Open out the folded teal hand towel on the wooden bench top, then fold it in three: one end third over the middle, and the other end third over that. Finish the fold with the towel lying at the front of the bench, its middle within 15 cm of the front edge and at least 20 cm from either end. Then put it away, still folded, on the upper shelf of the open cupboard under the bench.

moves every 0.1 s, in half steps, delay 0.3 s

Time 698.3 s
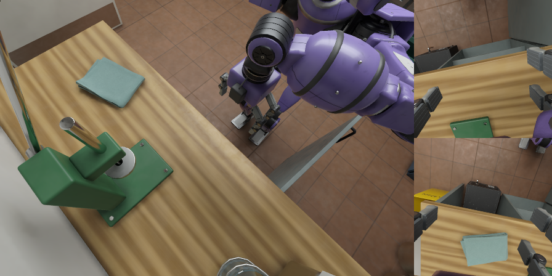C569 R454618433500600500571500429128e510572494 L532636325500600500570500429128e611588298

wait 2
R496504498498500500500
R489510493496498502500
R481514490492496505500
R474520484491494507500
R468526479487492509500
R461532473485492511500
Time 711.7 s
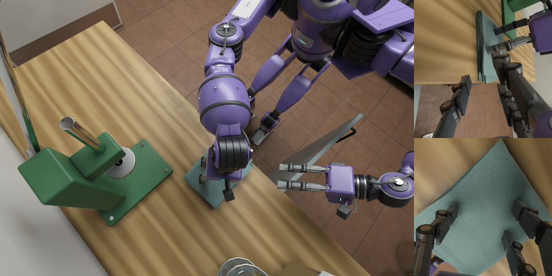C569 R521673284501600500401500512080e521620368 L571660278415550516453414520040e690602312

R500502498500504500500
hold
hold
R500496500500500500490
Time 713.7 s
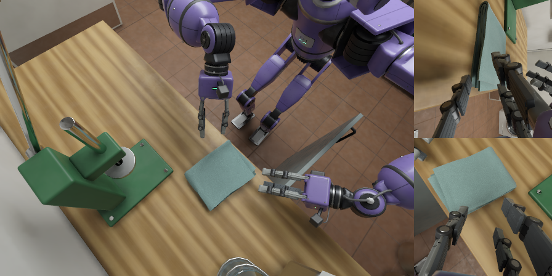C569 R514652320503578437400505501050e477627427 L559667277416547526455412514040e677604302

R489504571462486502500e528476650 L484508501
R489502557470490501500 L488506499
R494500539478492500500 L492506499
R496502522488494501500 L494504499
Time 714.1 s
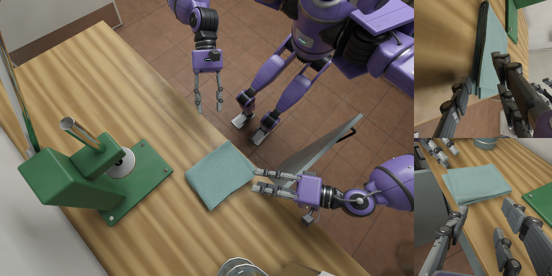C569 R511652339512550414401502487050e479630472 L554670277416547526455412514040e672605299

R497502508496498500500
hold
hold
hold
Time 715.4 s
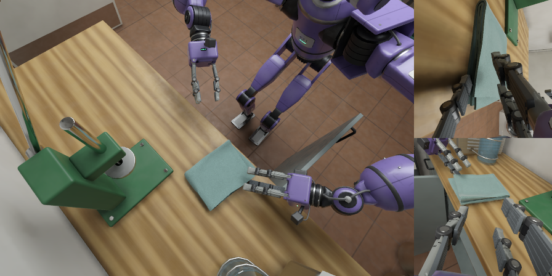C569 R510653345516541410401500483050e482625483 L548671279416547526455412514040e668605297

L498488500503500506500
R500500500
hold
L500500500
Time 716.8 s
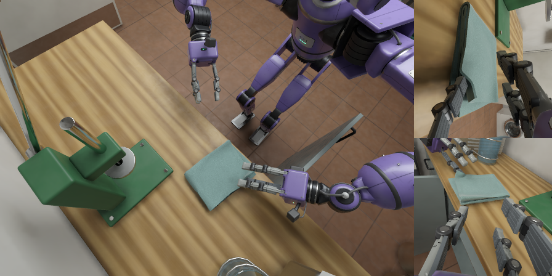C569 R510652345516541410401500483050e482625483 L543666280415545526457411513056e666605297

L475498508494500476500
L476500506491500473500
L480504506489500467500
L484508505486500461500
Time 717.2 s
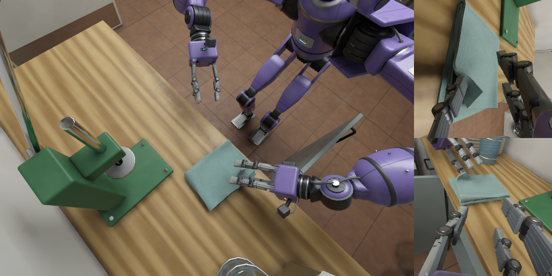C569 R510652345515541410401500483050e482625483 L538665282421556525446417517056e661601296

L486510503486500457500e430460501
L488512503486498453500e424474499
L488516503485498451500e414476502
L488514503486500453500
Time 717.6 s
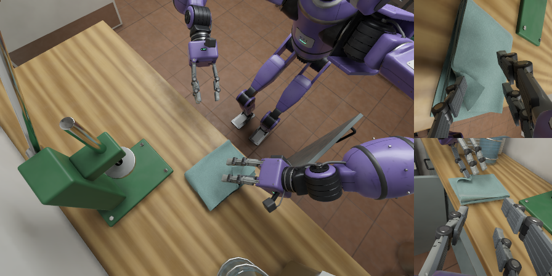C569 R510652345515541410401500483050e482625483 L533666283442579518424439524056e646591295

L490512505486500455500e405480511
L492512505486500457500e409490513
L492510503489500467500
L494508503494500478500
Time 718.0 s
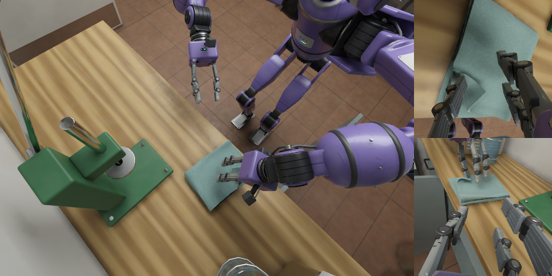C569 R510652345515541410401500483050e482625483 L531669284473596508408471528056e627586297

L500504502497500490500
hold
hold
L500502500
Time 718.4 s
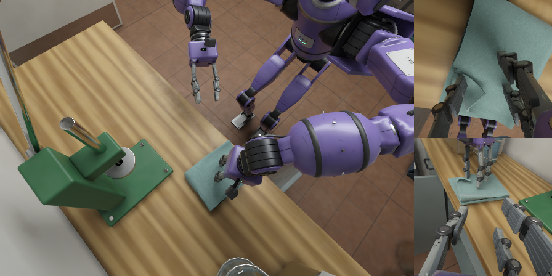C569 R510652345516541410401500483050e482625483 L530670284490599503405490529056e615585299

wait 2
L500500500
L500500500500500500460
L500500500500500500460
L500502500500500500460
hold
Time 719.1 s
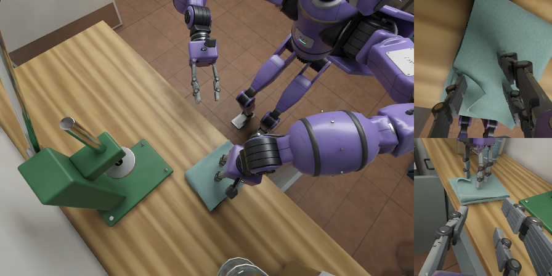C569 R510652345516541410401500483050e482625483 L530670284490599503405490529056e615585299

hold
L500500500500500500460
L500500500500500500466
hold
hold
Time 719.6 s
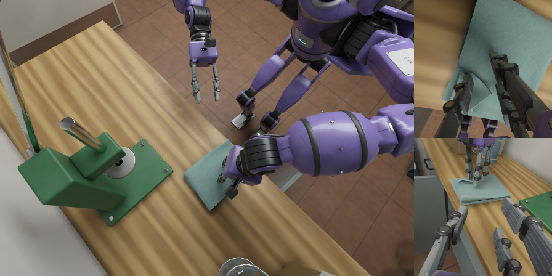C569 R510652345516541410401500483050e482625483 L530671284490599503405490529024e615585299

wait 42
L502502500
L504502500
L504504500
L504504498
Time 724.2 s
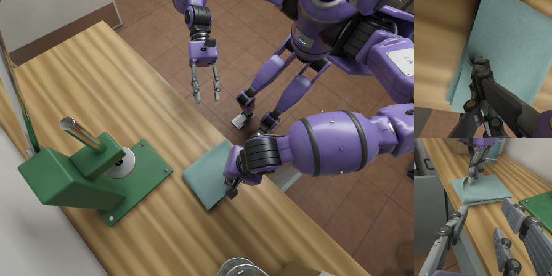C569 R510652345516541410401500483050e482625483 L530671284490599503405490529000e615585299

L504504498
L504502500
L504504500
L504504500
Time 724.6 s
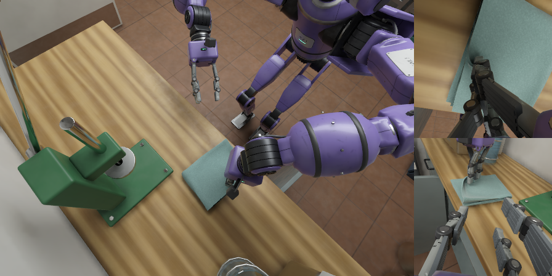C569 R510652345516541410401500483050e482625483 L531671284490599503405490529000e616585299

L506504499
L504502498
L504502498
hold
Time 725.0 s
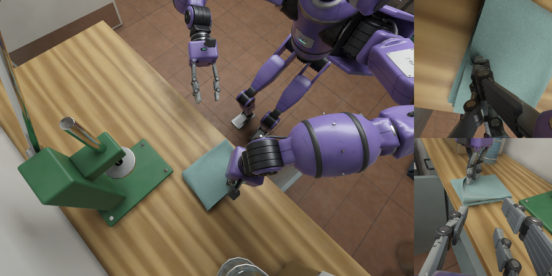C569 R510652345516541410401500483050e482625483 L532672284490599503405490529000e617585298

L502502500
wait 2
L502500498502502500540
L502500498502502500540
L500498500500500500540
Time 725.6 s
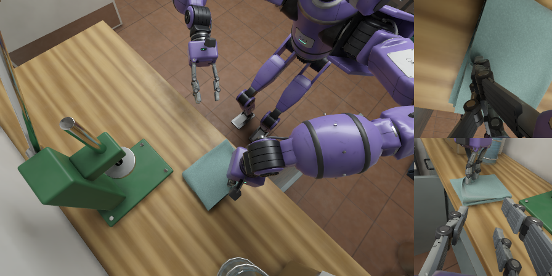C569 R510652345516541410401500483050e482625483 L532672284490599503405490529000e617585298

L500496500500500498540
L500494500500500498540
L500494500500500500540
L502494500500500502540
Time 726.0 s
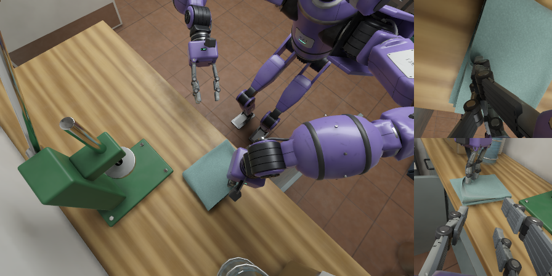C569 R510652345516541410401500483050e482625483 L533672283490599503405489530000e617585298

L502494500500500502531
L500488500
L500484502502500504500
L500482502
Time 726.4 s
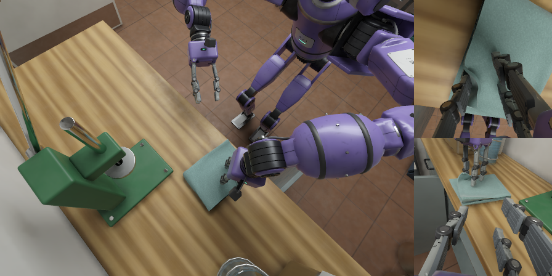C569 R510652345516541410401500483050e482625483 L533671283490599504405489530054e618585298

L500484502500500504500
L500484504501500506500
L502484504503500506500
L502486504502500504500
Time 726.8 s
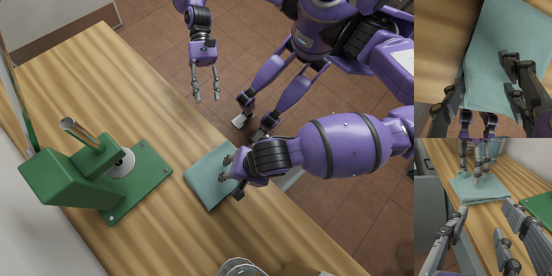C569 R510652345516541410401500483050e482625483 L533668284488599505405487530060e620584298

L500490502
hold
L500500500
hold
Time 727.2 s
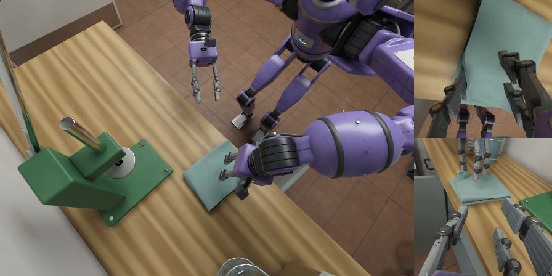C569 R510652345516541410401500483050e482625483 L533664285484599505406483530060e623584298

hold
L504502498500500502500
L508506497
L514508497
L518512496
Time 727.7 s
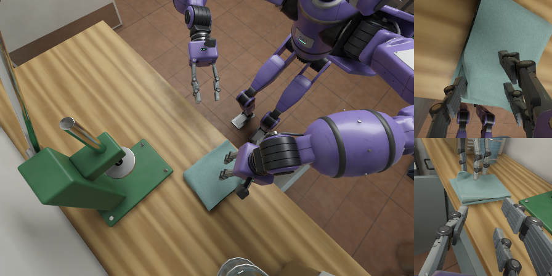C569 R510652345516541410401500483050e482625483 L533664285484599506406483530060e623584298

L518514496
L516514495498498498500
L514514495497498494500
L512516497497500490500
